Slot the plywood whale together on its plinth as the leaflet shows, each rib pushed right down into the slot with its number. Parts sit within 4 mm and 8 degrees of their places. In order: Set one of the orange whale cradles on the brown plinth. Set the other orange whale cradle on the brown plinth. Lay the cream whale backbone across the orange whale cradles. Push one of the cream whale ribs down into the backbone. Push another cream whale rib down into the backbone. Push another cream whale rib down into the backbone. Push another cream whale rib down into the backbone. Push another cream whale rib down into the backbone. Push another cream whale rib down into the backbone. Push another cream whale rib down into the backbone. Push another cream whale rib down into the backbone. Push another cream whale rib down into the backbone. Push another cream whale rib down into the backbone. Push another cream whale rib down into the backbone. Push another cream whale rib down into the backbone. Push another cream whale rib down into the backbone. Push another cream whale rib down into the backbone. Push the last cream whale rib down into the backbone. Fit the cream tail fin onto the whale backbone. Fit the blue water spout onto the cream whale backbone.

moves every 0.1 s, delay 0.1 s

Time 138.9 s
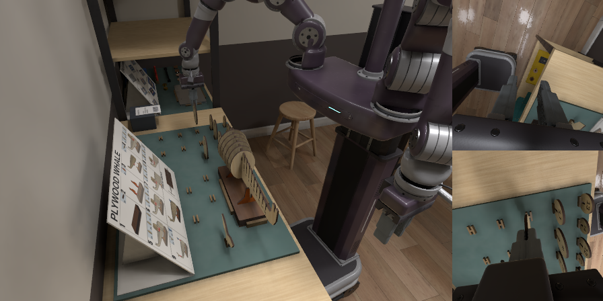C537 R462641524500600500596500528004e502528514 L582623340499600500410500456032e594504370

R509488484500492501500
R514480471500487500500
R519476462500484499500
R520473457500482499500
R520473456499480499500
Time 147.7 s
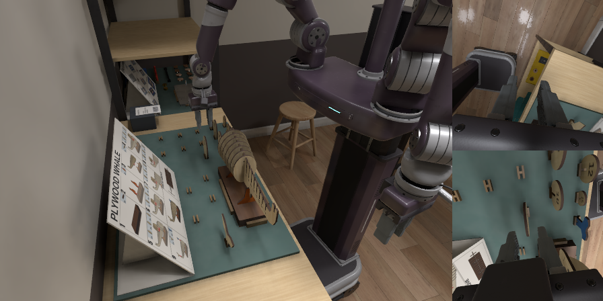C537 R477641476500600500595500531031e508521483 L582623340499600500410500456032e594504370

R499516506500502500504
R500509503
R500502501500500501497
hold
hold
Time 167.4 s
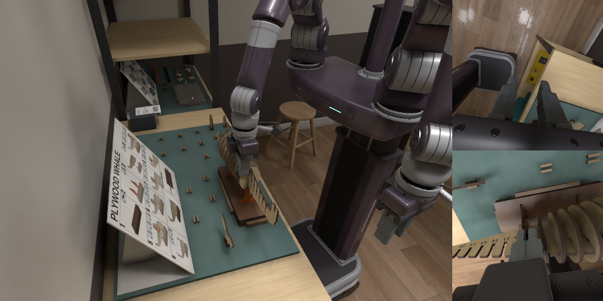C537 R511638406500600500472500596005e533524441 L583623340499600501410500456032e594504370

R500499502500500500507
hold
R501499501
R501498501
R501492501
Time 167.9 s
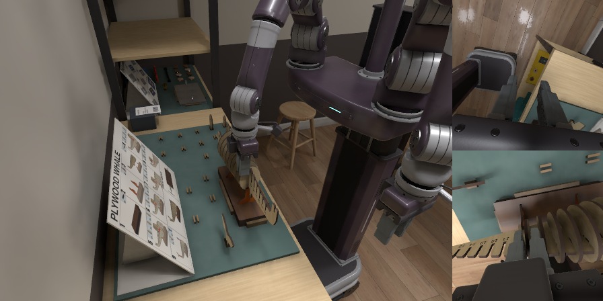C537 R511637406500600500472500596012e533524441 L583623340499600501410500456032e594504370

R500485501
R500479501
R500475501500501500504
R500476504500505500500
R498480510500510500500
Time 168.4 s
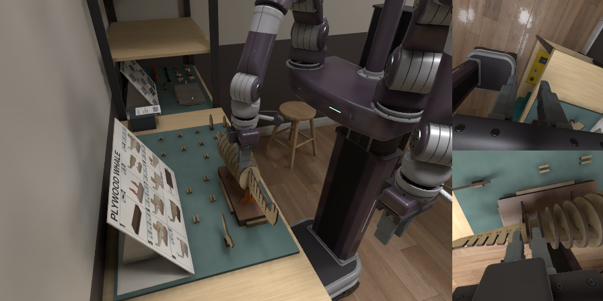C537 R511628406500600500474500596016e535518444 L583623340499600501410500456032e594504370

R495487522500515500500
R493494533500517500500
R491497539500518500500
R490497541500518500505
R491497542500519500500
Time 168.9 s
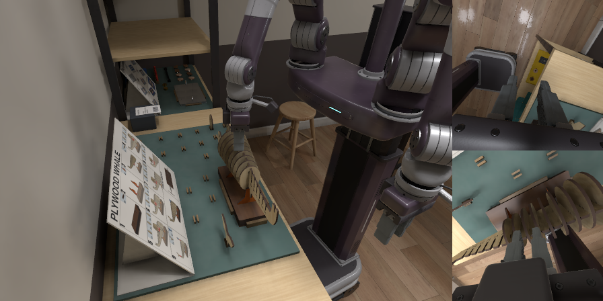C537 R507623421499600499502501600016e534511453 L583623340499600501410500456032e594504370

R492498543501519500500
R491499542501519500500
R490500542501519500500
R490499542500519500500
R490499542501519500503
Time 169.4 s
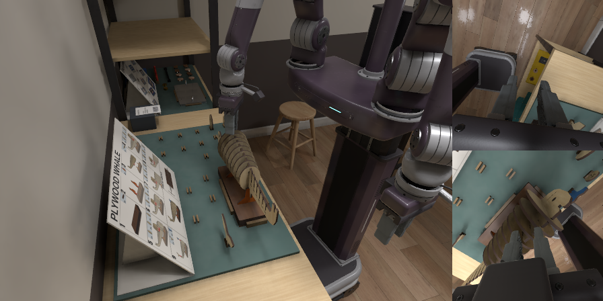C537 R502623443500600500537500593021e530506464 L583623340499600501410500456032e594504370

R490502541501518500500
R490506540501518500500
R491510539501519500500
R492514538501519500504
R492518536501518501500
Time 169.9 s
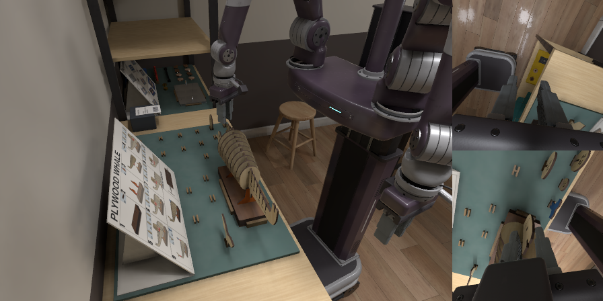C537 R497626463501600500566500575028e525506476 L583623340499600501410500456032e594504370

R492521536501518501500
R493523536500519501500
R494524535500519500503
R493523536501519500500
R493522535501518501500
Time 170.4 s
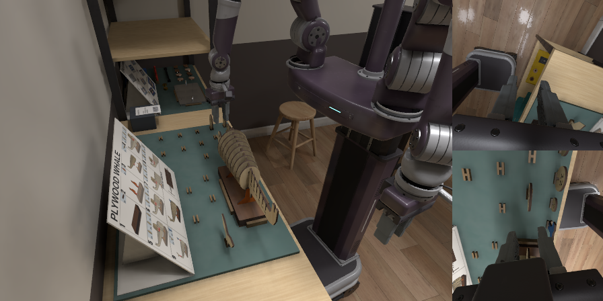C537 R493638482501600499588500548031e515513485 L582623340499600501410500456032e594504370

R494520530501516501500
R496518522501513501500
R497518513500507501500
R499517507500502500504
R500511503
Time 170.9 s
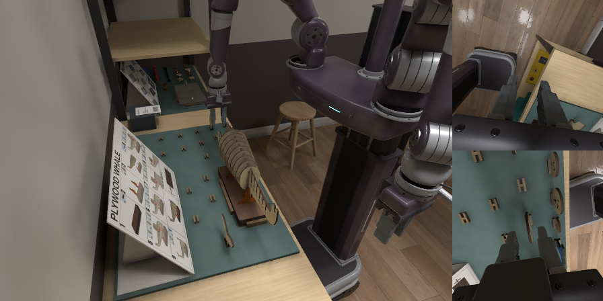C537 R490648493500600500596500527031e508523494 L582623340499600500410499456032e594504370

hold
R501500500500500501497
hold
R501499501
hold
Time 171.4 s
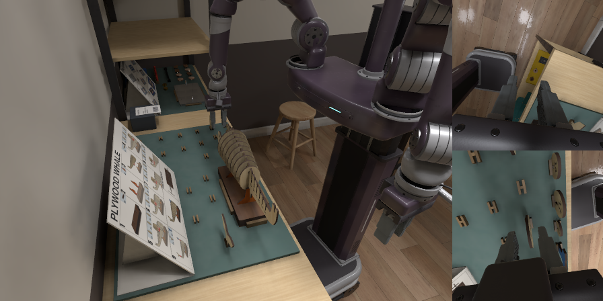C537 R490650494500600500596500527032e506525494 L583623340499600500410499456032e594504370

hold
hold
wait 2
R501509500500500500494
R501518500500500500490
R501521500
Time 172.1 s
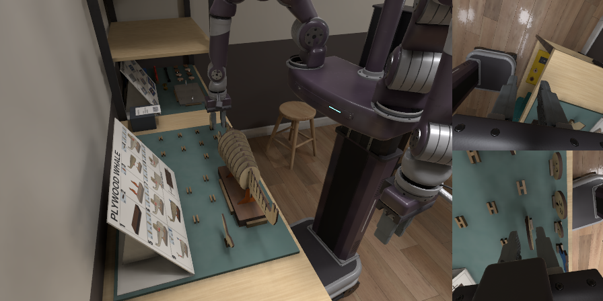C537 R490653493500600500596500527022e506527494 L583623340499600500410499456032e594504370

R501517500
R501510500
hold
hold
R501499501500500500478
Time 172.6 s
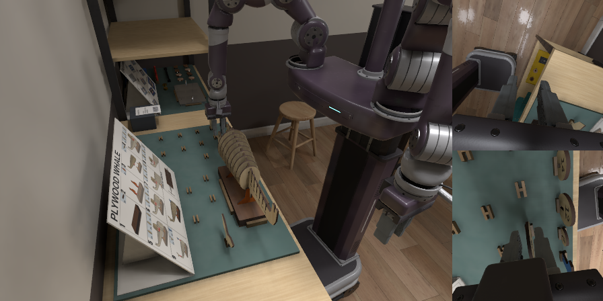C537 R490659493500600500596500527022e503533494 L582623340499600500410500456032e594504370

hold
hold
hold
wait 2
R501494500
R501489500
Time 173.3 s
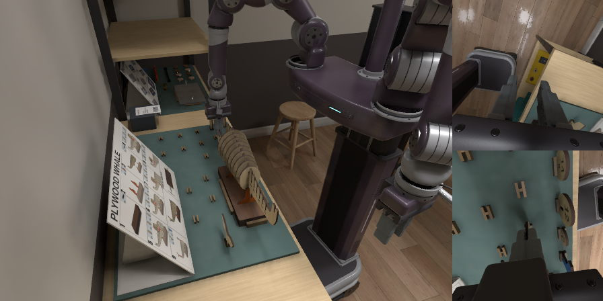C537 R490659493500600500596500527004e503533494 L582623340499600500410500456032e594504370

R501481500
R500476500
R501476500
R501479501
R501488501
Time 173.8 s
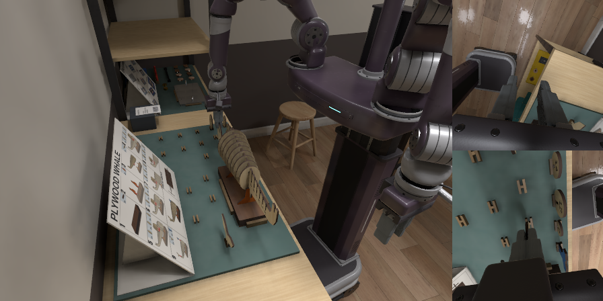C537 R490649493500600500596500527004e507525494 L583623340499600500410500456032e594504370

hold
hold
hold
hold
hold
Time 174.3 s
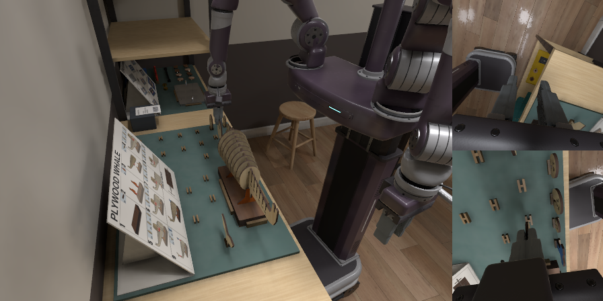C537 R490647493500600500596500527004e508522494 L582623340499600500410500456032e594504370

R502499500
hold
hold
hold
R502492496500496500500
R503482491500492500500
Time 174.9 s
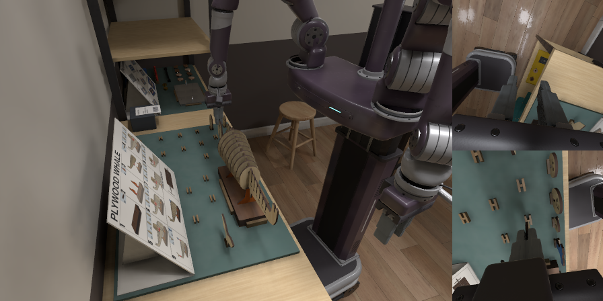C537 R490647493500600500596500527004e508522494 L582623340499600500410500456032e594504370

R505471485500487500500
R507463480500483500500
R508458476500482500500
R508456474500481499500
R507456475499480499500
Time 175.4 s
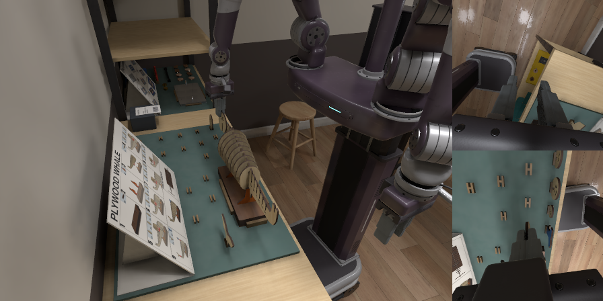C537 R493631484499600501587501550004e519509488 L583623340499600500410500456032e594504370

R506456475499480499500
R508459473500480499500
R510465469500479499500
R511477463499480499500
R511486457499481499500
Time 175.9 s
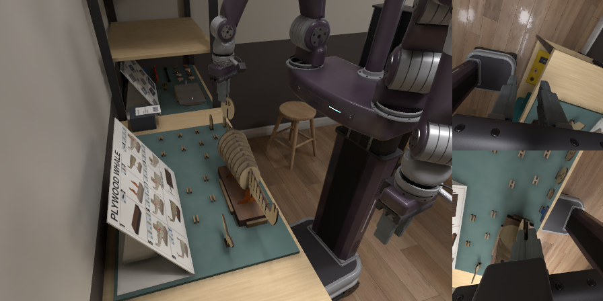C537 R496609469499600501562500578004e535496484 L583623340499600500410500456032e594504370

R510493458499483499500
R509497462499484499500
R508500465499486499500
R508500465499486500500
R509501460499484500500
